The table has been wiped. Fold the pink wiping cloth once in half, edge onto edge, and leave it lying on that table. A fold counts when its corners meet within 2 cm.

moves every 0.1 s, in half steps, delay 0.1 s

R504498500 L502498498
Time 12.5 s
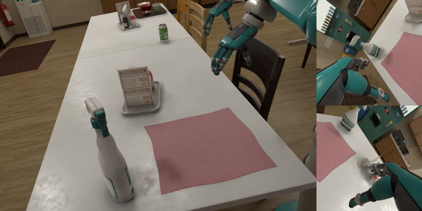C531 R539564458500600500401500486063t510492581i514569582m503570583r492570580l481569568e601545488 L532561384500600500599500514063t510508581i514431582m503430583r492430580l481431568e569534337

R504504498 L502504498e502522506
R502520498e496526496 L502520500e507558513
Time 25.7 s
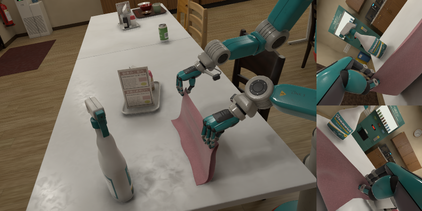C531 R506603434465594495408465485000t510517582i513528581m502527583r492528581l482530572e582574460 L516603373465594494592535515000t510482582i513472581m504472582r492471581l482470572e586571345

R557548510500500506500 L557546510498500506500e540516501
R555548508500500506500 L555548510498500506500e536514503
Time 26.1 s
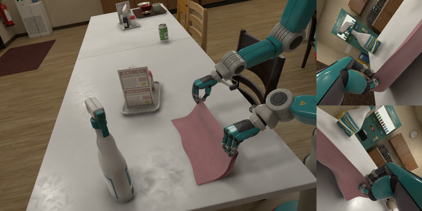C531 R517613436461592494409461485000t510517582i513528581m502527583r492528581l482530572e595577460 L527613375461592493591539515000t510482582i513472581m504472582r492471581l482470572e596574345

R547548508500500504500 L549548508500500504500
R541544507500500506500 L543544507498500504500
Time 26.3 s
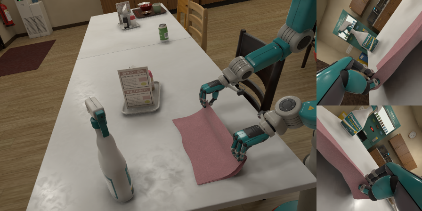C531 R523618436460591493410459485000t510517582i513528581m502527583r492528581l482530572e600578459 L533618376459591494590541515000t510482582i513472581m504472582r492471581l482470572e600576346

R533536505 L532536503498500504500
R522526504500500502500 L522526502
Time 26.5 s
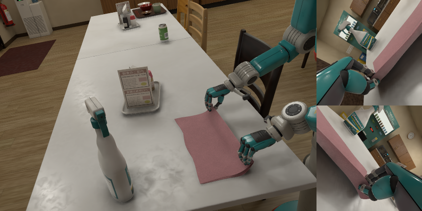C531 R527623437458590493411457485000t510517582i513528581m502527583r492528581l482530572e604579456 L537623377458590493589543514000t510482582i513472581m504472582r492471581l482470572e603577347

R512514501 L512512501
hold
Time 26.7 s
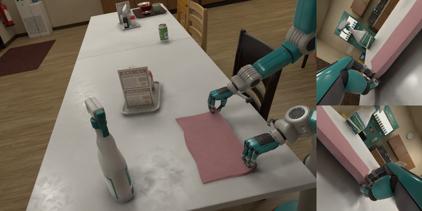C531 R528625437457590494411457485000t510517582i513528581m502527583r492528581l482530572e605579455 L539625377457590493589543514000t510482582i513472581m504472582r492471581l482470572e604578349

R502498500 L502500500
hold
hold
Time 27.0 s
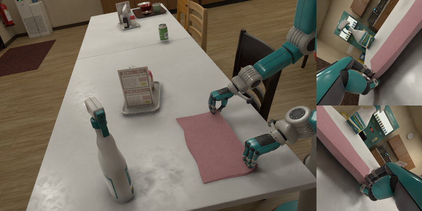C531 R529625437458590494411457485000t510517582i513528581m502527583r492528581l482530572e606579454 L539625377457590493589543514000t510482582i513472581m504472582r492471581l482470572e605578349

hold
R502498500t501511497i500496498m501500499r499503500l499502501 L502498500500500502500t501489497i500503499m499500500r499498500l499498501
R504498500t500501500i502510503m499513502r498513502l497511502 L504496500t501499500i502490503m499488502r498486502l496488502
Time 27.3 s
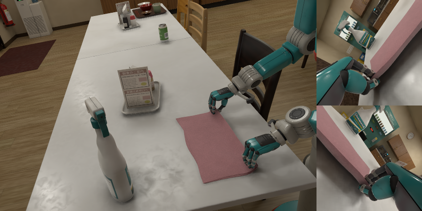C531 R529625437458590494411457485001t510517582i513528581m502527583r492528581l482531572e606579455 L539625377457590493589543514000t510482582i513472581m504472582r492471581l482469572e605578349

R506498502t500489500i501522503m499527501r499526501l498523501 L506498500t500511500i501477503m499474502r498474501l498477501
Rt500484501i500528502m500530501r500524500l501525499 L506498500t500517501i501472502m500474501r500475500l500475499
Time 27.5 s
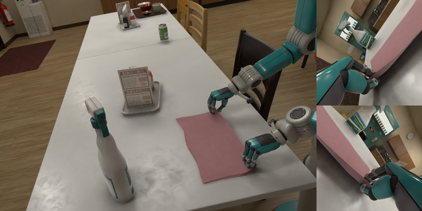C531 R529625437458590494411457485006t510518581i514533582m502535584r490536582l480537574e606579455 L539625377457590493589544514005t510481582i514468583m503465583r490463582l480462574e605578349

R504496500i500521499m501519498r502515498 Lt500515500i499479500m500484499r502484498l502485498
R506494500t500493500i500512499r502509498l501509498 L506496502i499485498m500491499r502491498l501491498
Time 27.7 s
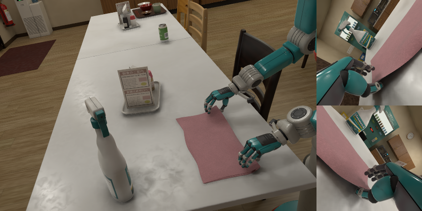C531 R529625438457590494411457485037t510507582i514552584m502556584r490553582l480555573e606579455 L540625377457590493589544514035t510493583i514450585m503446584r490446582l480445573e605578349

R512486503500500496500l501504499 L512484503502500496500i500490497r501496499l502496498
R516470505501502492500 L516468503501500490500l501497499
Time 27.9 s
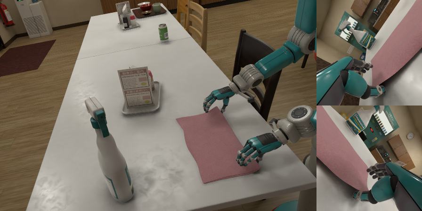C531 R530624438458590494411457485046t510503582i514559583m503559583r492558580l481560572e607579455 L540625377457590493589543514045t510497582i514444585m503442583r491441580l481441572e605578348

R512438503503502484500 L510438501503498484500i500498498
R504410500502500478500 L502410500504498478500i500500499e485484465
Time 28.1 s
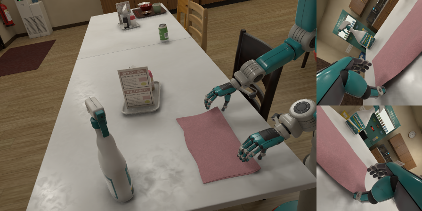C531 R531620438461592495409461486047t510502582i514559583m503559582r492560580l482561571e609578457 L542620378461592494591539515048t510498582i514440583m503441583r491440580l482439571e607577347

R490398497502500474500 L490398497504500474500e463482467
R480400496504500472500 L480400496504502472500e450482480
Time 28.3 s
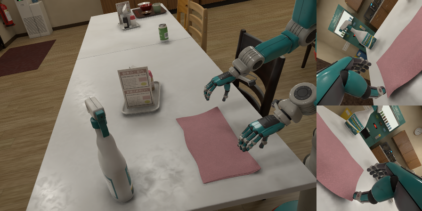C531 R531610438470595495406469485047t510502582i514560583m503559582r492560580l482561571e608576464 L542610378470595495594531516048t510498582i514440583m503440583r491440580l482439571e606576343

R478418496504498476500 L478418496504502478500e449486494
R482442495503498484500 L482442497503500484500e458488499
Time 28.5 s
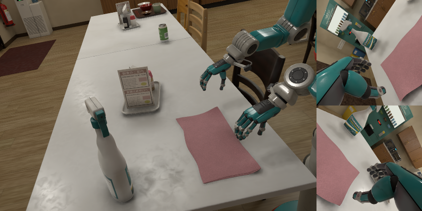C531 R529600438479598496403479485047t510502582i514560583m503559582r492560580l482561571e601574468 L539600377479598496596521516048t510498582i514440583m503440583r491440580l482439571e601574341

R492470497501500492500 L490470499501500492500
R500488500 L498488500
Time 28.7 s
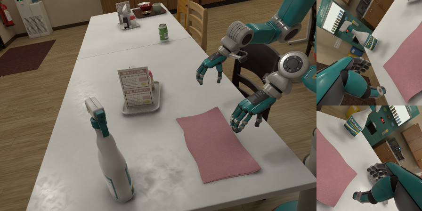C531 R527595437484599497403484484047t510502582i514560583m503559582r492560580l482561571e595573470 L537595377484599497597516516048t510498582i514440583m503440583r491440580l482439571e596573340

hold
R502500500
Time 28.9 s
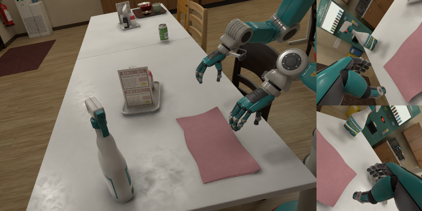C531 R527595437485599497402485484047t510502582i514560583m503559582r492560580l482561571e594572470 L537595377484599497597516516048t510498582i514440583m503440583r491440580l482439571e595572340

hold
hold
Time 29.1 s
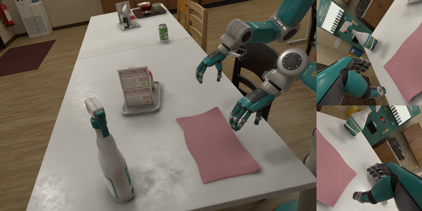C531 R527595437485599497402484484047t510502582i514560583m503559582r492560580l482561571e594572470 L537595377484599497597516516048t510498582i514440583m503440583r491440580l482439571e595572340

hold
hold
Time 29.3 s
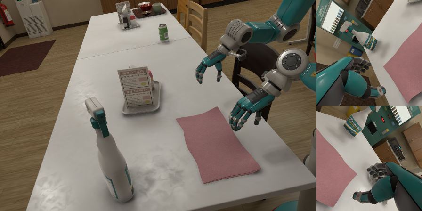C531 R527595437485599497402484484047t510502582i514560583m503559582r492560580l482561571e594572470 L537595377484599497597516516048t510498582i514440583m503440583r491440580l482439571e595572340

R502500500
hold
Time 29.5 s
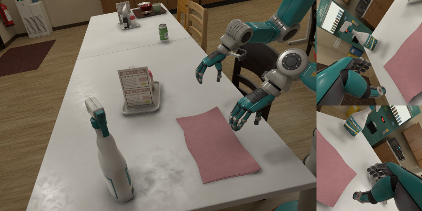C531 R527595437485599497402484484047t510502582i514560583m503559582r492560580l482561571e594572470 L537595377484599497597516516048t510498582i514440583m503440583r491440580l482439571e595572340

hold
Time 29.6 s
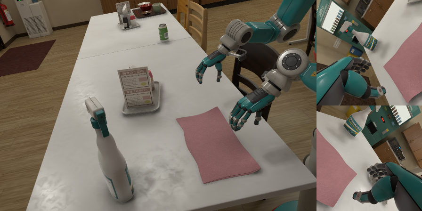C531 R527595437485599497402484484047t510502582i514560583m503559582r492560580l482561571e594572470 L537595377484599497597516516048t510498582i514440583m503440583r491440580l482439571e595572340

hold
hold
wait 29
done
